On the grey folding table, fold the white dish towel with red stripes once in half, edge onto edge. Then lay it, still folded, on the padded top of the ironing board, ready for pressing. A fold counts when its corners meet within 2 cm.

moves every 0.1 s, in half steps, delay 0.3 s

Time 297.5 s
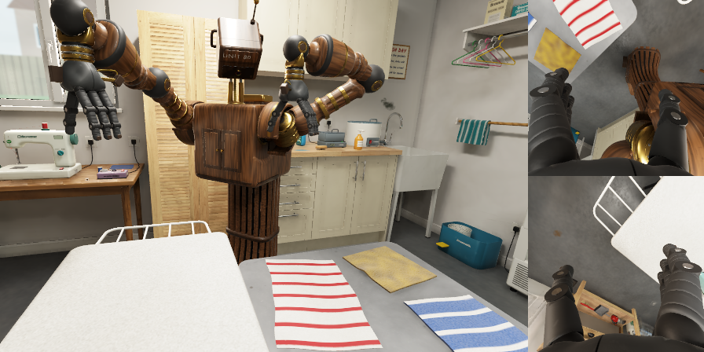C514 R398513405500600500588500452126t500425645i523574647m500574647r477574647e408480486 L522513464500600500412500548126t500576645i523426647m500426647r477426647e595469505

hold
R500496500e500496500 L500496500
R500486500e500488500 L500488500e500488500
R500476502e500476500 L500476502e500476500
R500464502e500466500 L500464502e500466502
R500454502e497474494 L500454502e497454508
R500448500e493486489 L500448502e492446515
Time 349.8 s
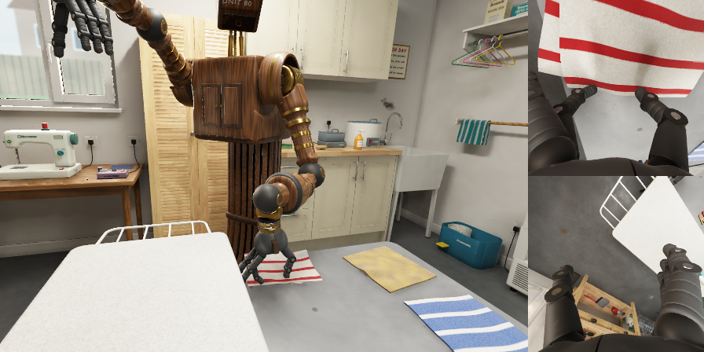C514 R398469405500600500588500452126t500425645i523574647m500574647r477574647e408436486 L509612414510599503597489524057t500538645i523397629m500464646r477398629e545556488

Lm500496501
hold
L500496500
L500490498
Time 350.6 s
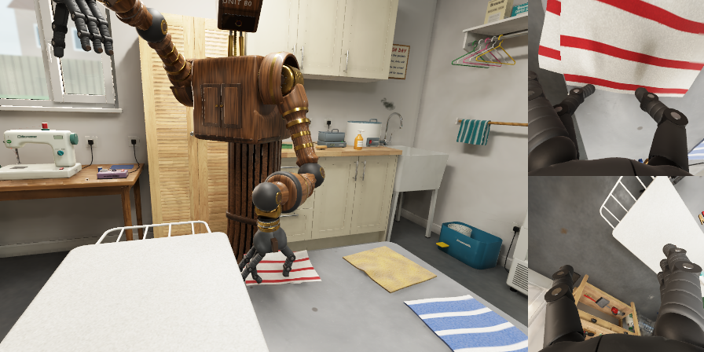C514 R398469405500600500588500452126t500425645i523574647m500574647r477574647e408436486 L509610414510599503597489524060t500538645i523397629m500460648r477398629e545556487

L500504500498502500500m500501500
hold
L500502500500500500500
hold
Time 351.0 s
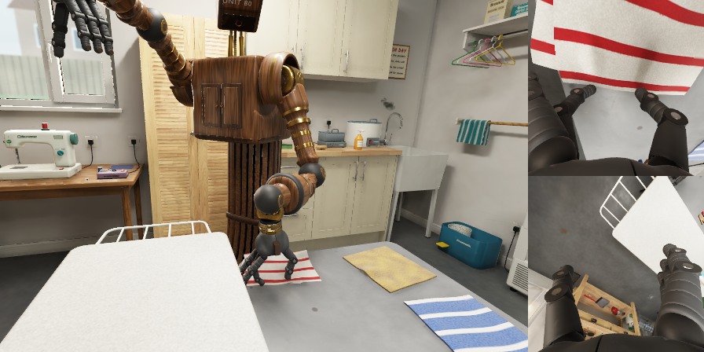C514 R398469405500600500588500452126t500425645i523574647m500574647r477574647e408436486 L510612413511599503597489524058t500538645i523397629m500463646r477398629e545555486

hold
hold
L496500501
L490500501
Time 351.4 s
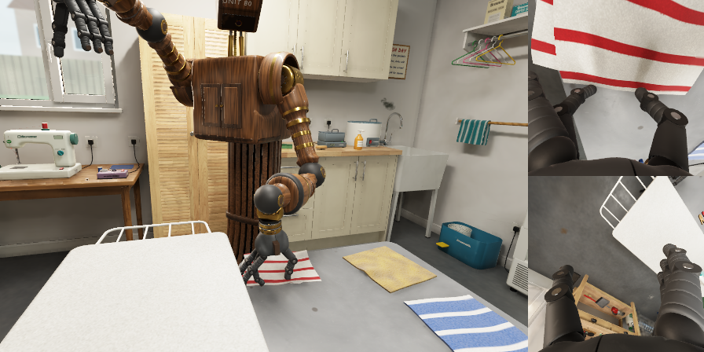C514 R398469405500600500588500452126t500425645i523574647m500574647r477574647e408436486 L510612413510599502597489523057t500538645i523397629m500463646r477398629e545556486

L484500498
L482500498
L488500498
hold
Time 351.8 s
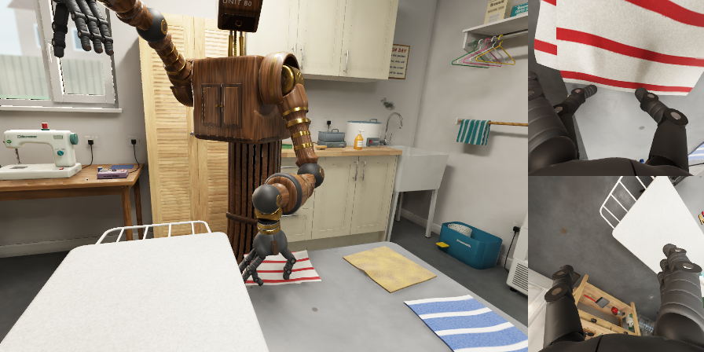C514 R398469405500600500588500452126t500425645i523574647m500574647r477574647e408436486 L508612413510599502597489523057t500538645i523397629m500464647r477398629e544556486

Lm500498500
hold
L502498502500500502500
L505486509498502512500
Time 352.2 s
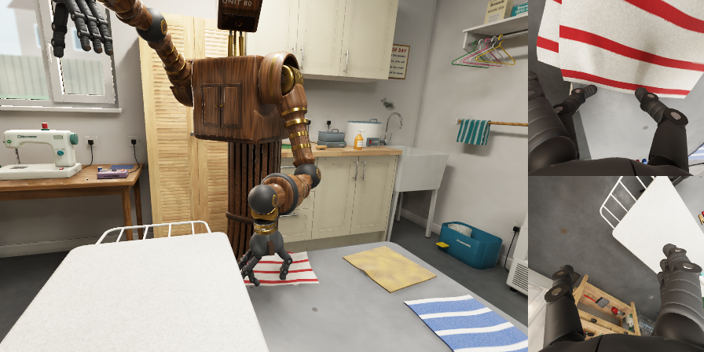C514 R398469405500600500588500452126t500425645i523574647m500574647r477574647e408436486 L506612412511599502597489523057t500538645i523397629m500464647r477398629e541557486

L508476517497508520500
L510478534498518516500m500501500
L508492545499524508500m500501500
L507508541500518502500
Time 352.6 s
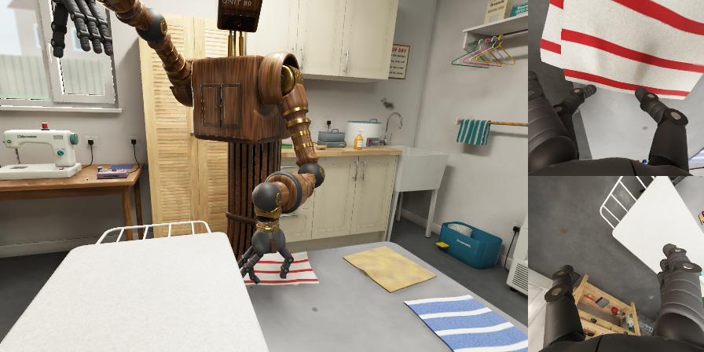C514 R398469405500600500588500452126t500425645i523574647m500574647r477574647e408436486 L507610413505600501597495522058t500538645i523397629m500462647r477398629e545556487

L506518529500510500500
L502514514
hold
hold
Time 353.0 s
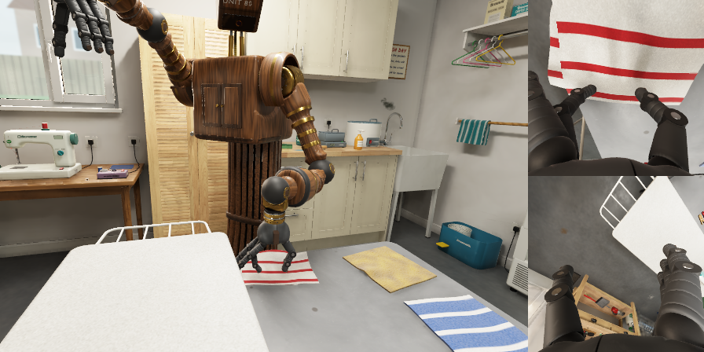C514 R398469405500600500588500452126t500425645i523574647m500574647r477574647e408436486 L508609422500600500600500509058t500538645i523397629m500463647r477398629e555554493

hold
hold
L500500500
L500502500
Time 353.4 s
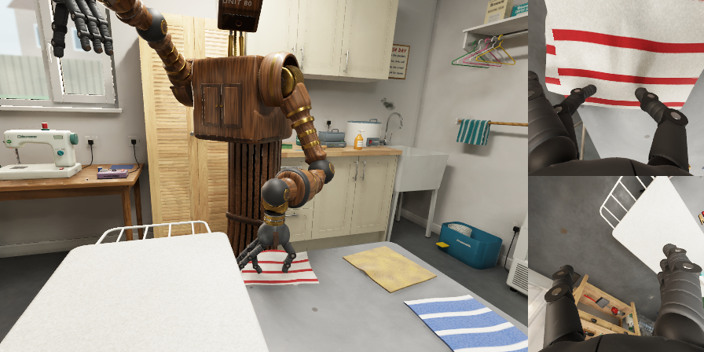C514 R398469405500600500588500452126t500425645i523574647m500574647r477574647e408436486 L509611423500600500600500507058t500538645i523397629m500463647r477398629e555554495

L500504500
L500504500
hold
L500502502
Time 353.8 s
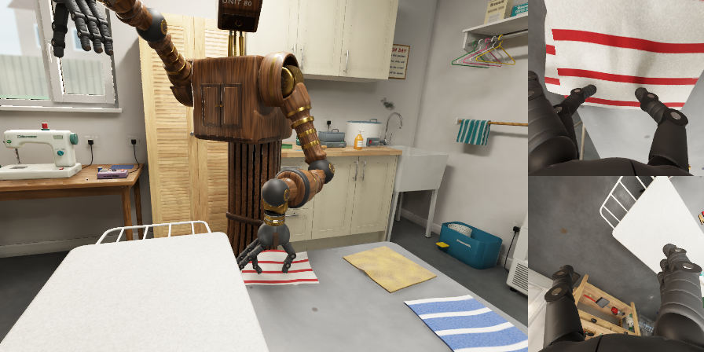C514 R398469405500600500588500452126t500425645i523574647m500574647r477574647e408436486 L509611423500600500600500507058t500538645i523397629m500463647r477398629e555554495

hold
hold
hold
L500500500
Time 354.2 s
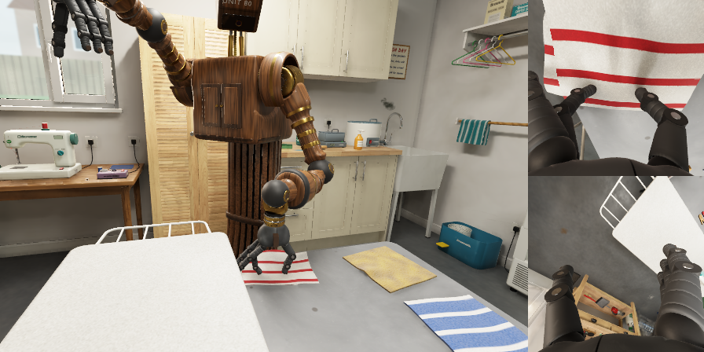C514 R398469405500600500588500452126t500425645i523574647m500574647r477574647e408436486 L509612423500600500600500507058t500538645i523397629m500463647r477398629e555554495

L500502500
hold
hold
L504502497500498500500
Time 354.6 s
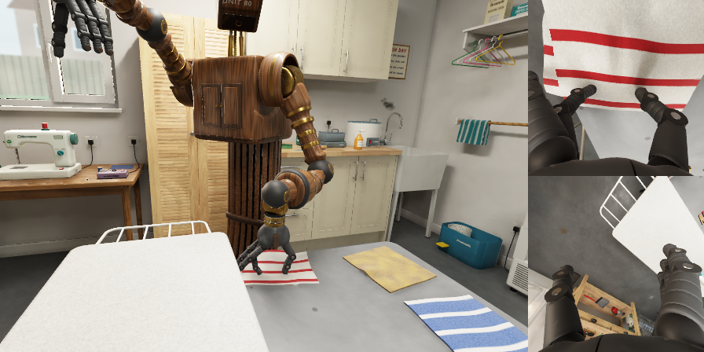C514 R398469405500600500588500452126t500425645i523574647m500574647r477574647e408436486 L509612423500600500600500507058t500538645i523397629m500463647r477398629e555554495

L514502488500496500500
L523502479500494500500
L530502474500494500500
L530502472500494500500
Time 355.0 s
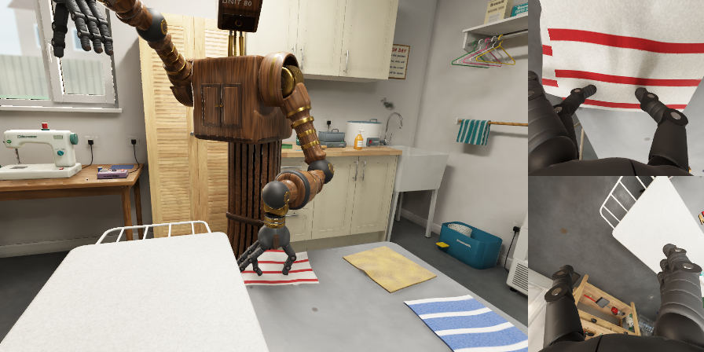C514 R398469405500600500588500452126t500425645i523574647m500574647r477574647e408436486 L509613422500600500600500509058t500538645i523397629m500463646r477398629e555554495

L532502472500492498500
L532502472500492498500
L532504472500492500500
L534504470498492500500
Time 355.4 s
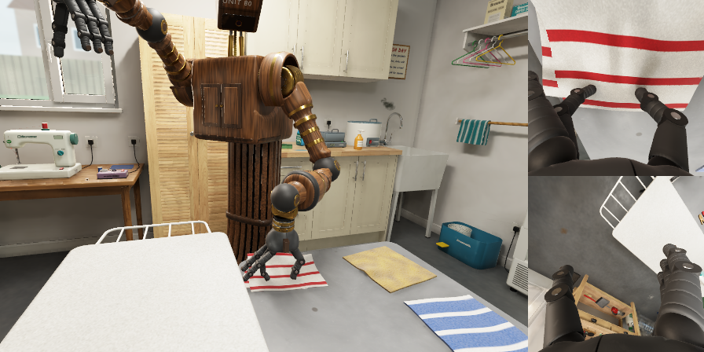C514 R398469405500600500588500452126t500425645i523574647m500574647r477574647e408436486 L515613416499600500599501513058t500538645i523397629m500463646r477398629e559551490

L534502470498492498500
L532504472500492498500m500501501
L532504472500492500500
L534504472500492498500
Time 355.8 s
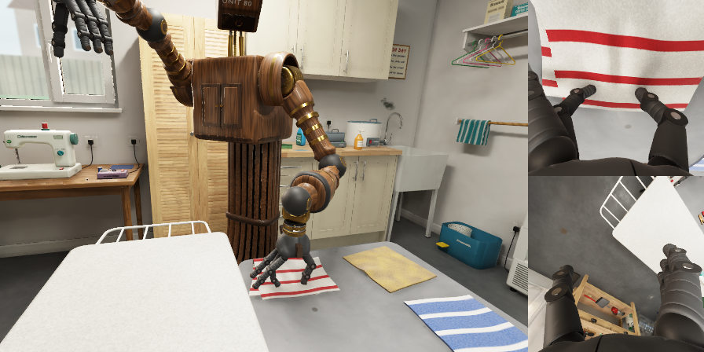C514 R398469405500600500588500452126t500425645i523574647m500574647r477574647e408436486 L522613410499600500598501519058t500538645i523397629m500463646r477398629e563547486

L534504470500492498500
L532504470500492498500
L532504472500492498500m500502500
L532504474500492498500
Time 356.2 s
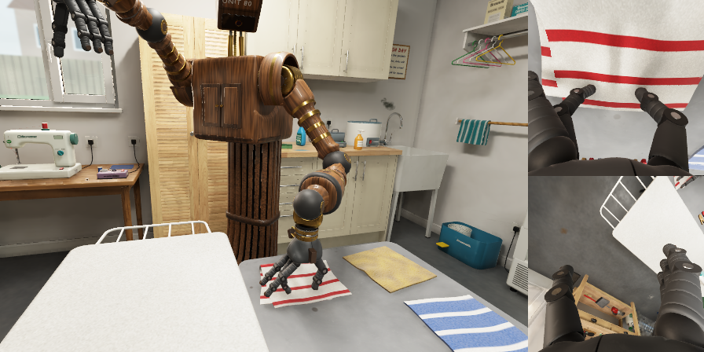C514 R398469405500600500588500452126t500425645i523574647m500574647r477574647e408436486 L529613404499600500597501525058t500538645i523397629m500462647r477398629e566544481

L527504477500494498500
L518504484500496498500m500502501
L509504493
hold
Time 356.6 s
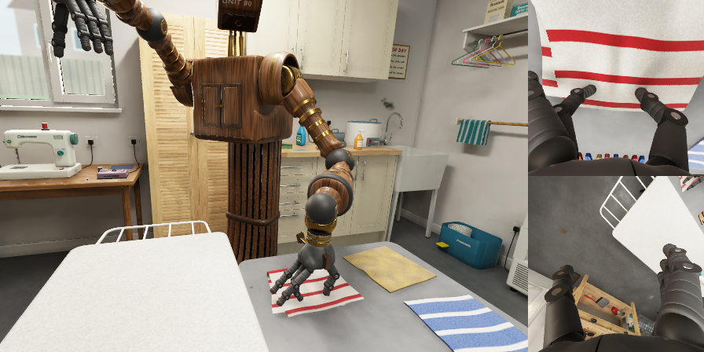C514 R398469405500600500588500452126t500425645i523574647m500574647r477574647e408436486 L535613398499600500595501530058t500538645i523397629m500463646r477398629e567541477

L502504502
hold
L502498502
L502486502m500501500
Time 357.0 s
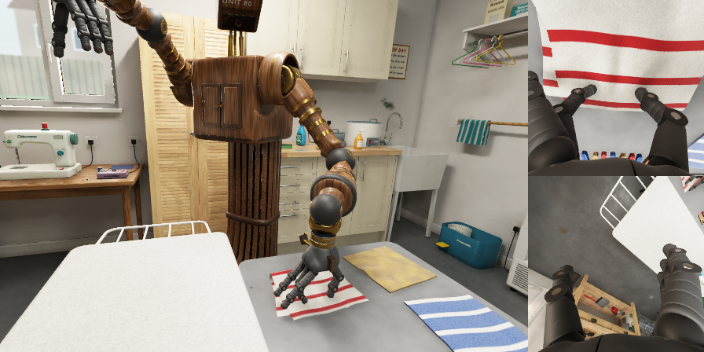C514 R398469405500600500588500452126t500425645i523574647m500574647r477574647e408436486 L537613396499600500595501531057t500538645i523397629m500463647r477398629e567541476

L503474494500494498500
L508464485500482498500m500499499
L519462474500472500500
L533470462500468500500
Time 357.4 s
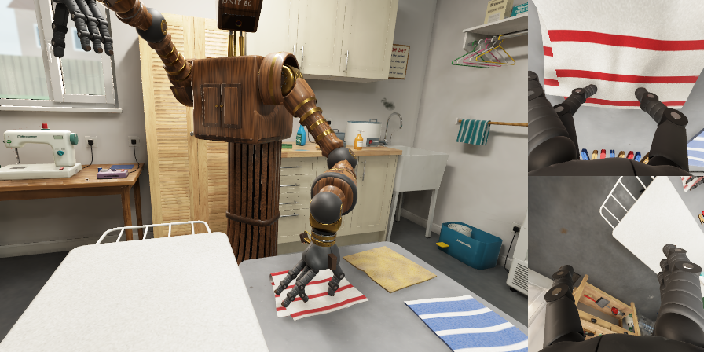C514 R398469405500600500588500452126t500425645i523574647m500574647r477574647e408436486 L537611396500600500595500532056t500538645i523397629m500464647r477398629e568540476

L531482464500450500500
L516492482500422500500
L502498496500404500500
L500500502498398500500
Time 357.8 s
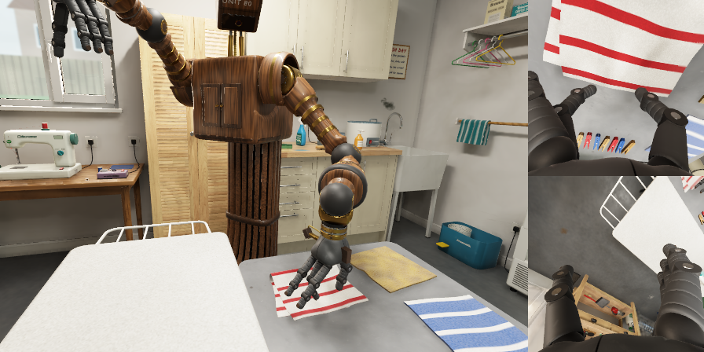C514 R398469405500600500588500452126t500425645i523574647m500574647r477574647e408436486 L543604390501600500585499553057t500538645i523397629m500463646r477398629e570536471

L500500502498396500500
L500500502500396500500
L500500500500398500500
L500500500500398500500
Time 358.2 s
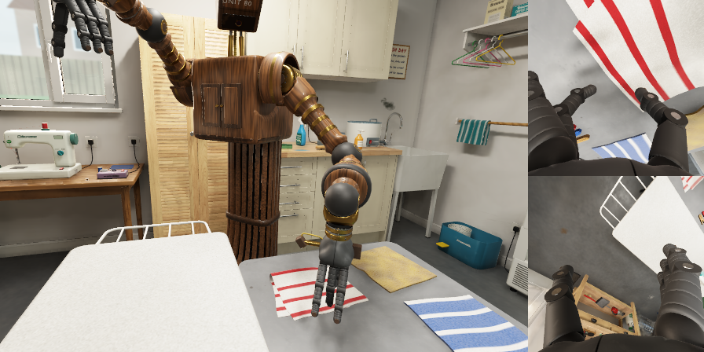C514 R398469405500600500588500452126t500425645i523574647m500574647r477574647e408436486 L544603389500600500529500596057t500538645i523397629m500463646r477398629e570535470

L500498500500398500500
L500498502500396500500
L500498502498396498500
L500500500498398498500
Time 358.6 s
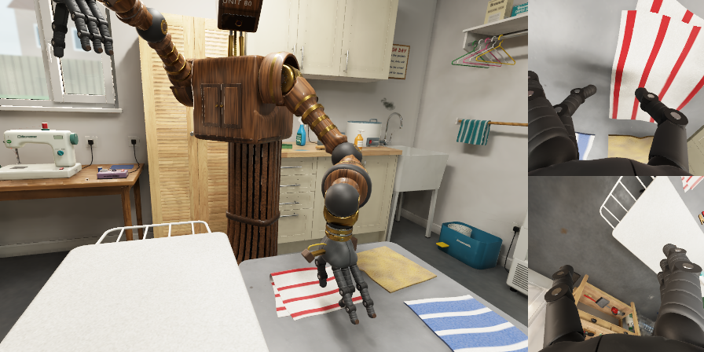C514 R398469405500600500588500452126t500425645i523574647m500574647r477574647e408436486 L544604389500600500453500588057t500538645i523397629m500463646r477398629e570535470

L500500500500398500500
L500500500500396500500
L500498500500400500500
L500498502498432500500
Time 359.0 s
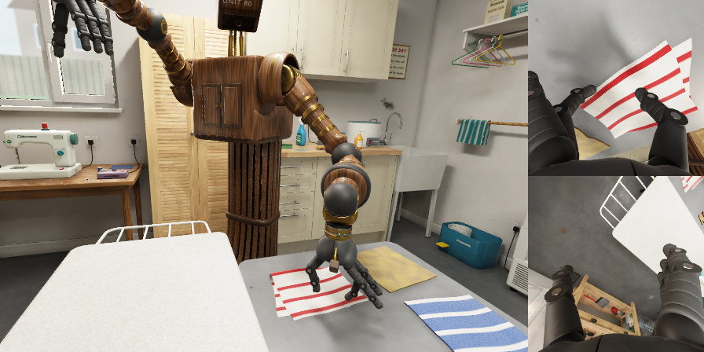C514 R398469405500600500588500452126t500425645i523574647m500574647r477574647e408436486 L544603389501600500404501529057t500538645i523397629m500463646r477398629e570535470

hold
L500500500500496500500
hold
hold
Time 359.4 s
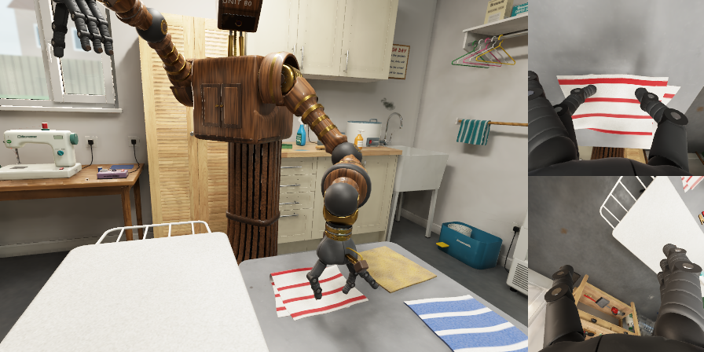C514 R398469405500600500588500452126t500425645i523574647m500574647r477574647e408436486 L544603389501600500404501471057t500538645i523397629m500463646r477398629e570535470

L484502498500506500500
L465506491500514500500
L453508488500520500500
L447508485500522500500
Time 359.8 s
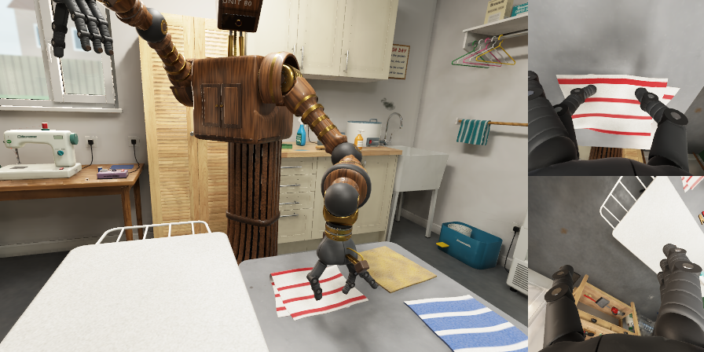C514 R398469405500600500588500452126t500425645i523574647m500574647r477574647e408436486 L543603388501600500404501471057t500538645i523397629m500463646r477398629e570535469

L447510485500522500500
L449510486500522502500
L451512488500520502500
L455514488500516500500
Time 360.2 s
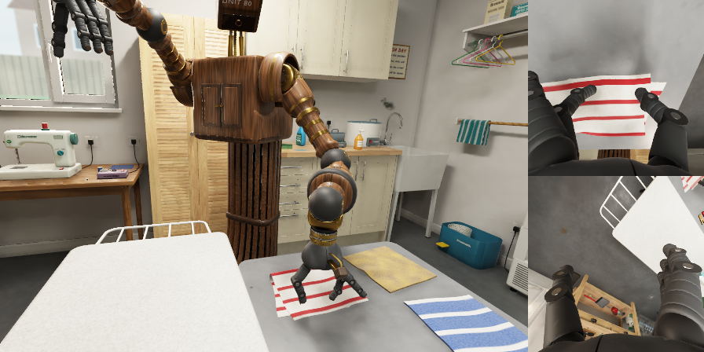C514 R398469405500600500588500452126t500425645i523574647m500574647r477574647e408436486 L533605386500600500401500485057t500538645i523397629m500463646r477398629e561540467

L467520492500510500500
L478522495
L490516499
L498504500498500500500
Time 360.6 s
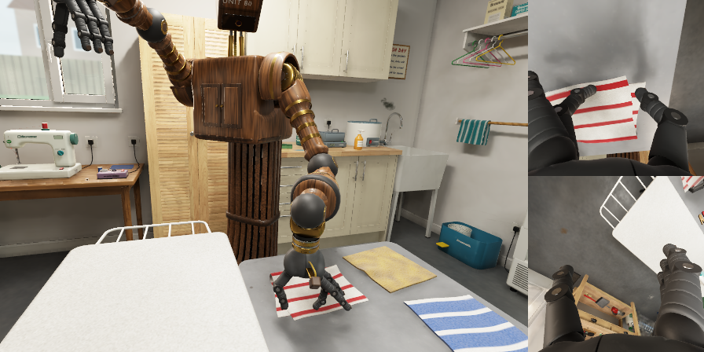C514 R398469405500600500588500452126t500425645i523574647m500574647r477574647e408436486 L523609382499600501400500499057t500538645i523397629m500463646r477398629e549544464

hold
hold
hold
hold
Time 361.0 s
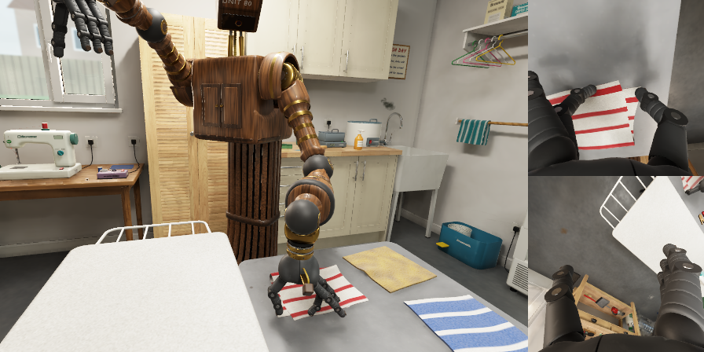C514 R398469405500600500588500452126t500425645i523574647m500574647r477574647e408436486 L521612382500600500400500500057t500538645i523397629m500463646r477398629e546545464

L500500500
L500504500
L500504502
hold
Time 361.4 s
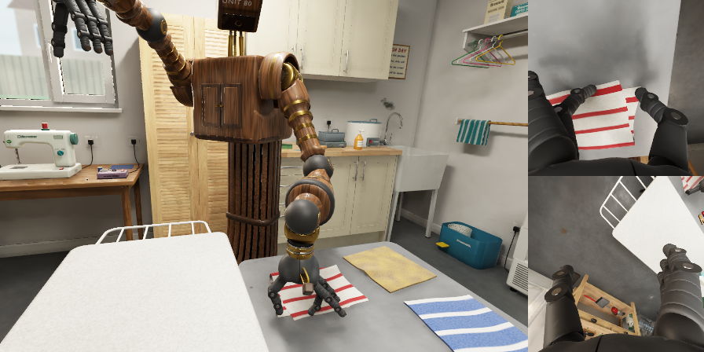C514 R398469405500600500588500452126t500425645i523574647m500574647r477574647e408436486 L521611382500600500400500500057t500538645i523397629m500463646r477398629e546545464

hold
L500500500
hold
L500502500
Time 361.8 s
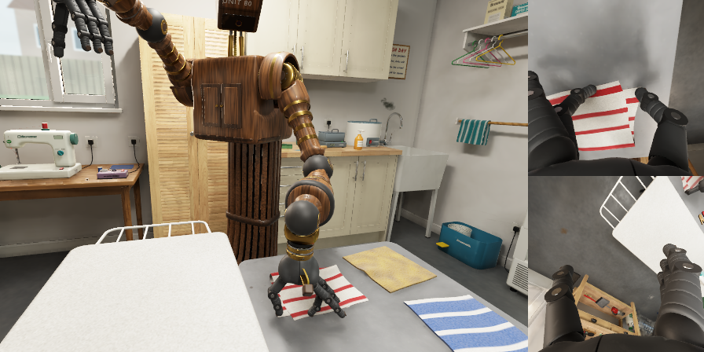C514 R398469405500600500588500452126t500425645i523574647m500574647r477574647e408436486 L521612382500600500400500500057t500538645i523397629m500463646r477398629e545545464

hold
hold
hold
hold
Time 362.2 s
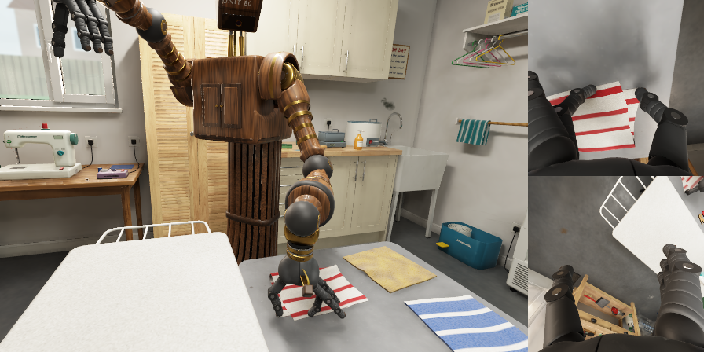C514 R398469405500600500588500452126t500425645i523574647m500574647r477574647e408436486 L521613382500600500400500500057t500538645i523397629m500463646r477398629e545545464

L500502500500500498500
L500504500501500496500
hold
hold
